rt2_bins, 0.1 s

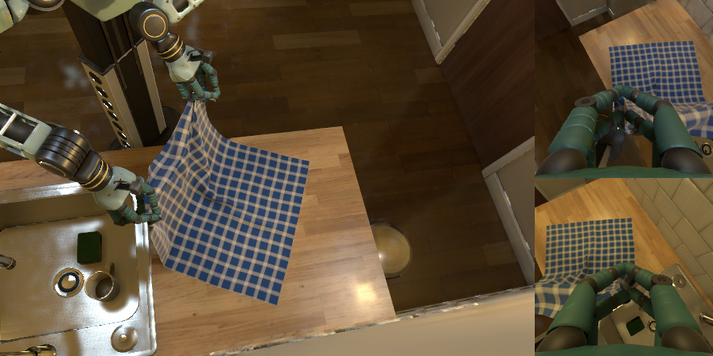R 484 -429 1217, 55 14 -82, 26 -97 1, 0, tips 19 -3 131, 19 6 133, -19 13 127, -19 1 123. L 400 -113 1217, 55 15 -82, 26 -96 0, 0, tips 19 3 130, 19 -5 133, -19 -7 127, -19 8 127. Camera 764 -554 2048, -13 38 -92, 82 56 11

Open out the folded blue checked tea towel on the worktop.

0 118 126 115 127 134 127 255 128 128 128 128 128 128 128 128 128 128 128 128 119 125 115 128 133 128 255 128 128 128 128 128 128 128 128 128 128 128 128
